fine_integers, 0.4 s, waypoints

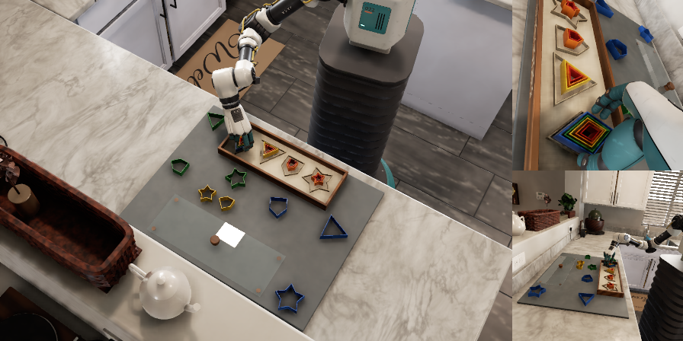R 421 -310 51, 2 -1 -100, 70 72 1, 57, tips 16 10 124, 24 81 125, 6 81 126, -10 43 56, -22 42 51. Base. Camera 1455 115 1642, -50 -18 -85, -35 94 1
42074,-31034,5142,11708,28923,13,5661,1553,969,12446,2387,8135,12544,649,8124,12554,-974,4287,5624,-2209,4165,5116,0,0,0

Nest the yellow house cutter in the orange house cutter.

43897,-30864,7616,12028,28978,83,6165,1553,869,12446,2412,8587,12539,648,8598,12557,-967,4077,6054,-2121,3921,5812,-1,-1,1
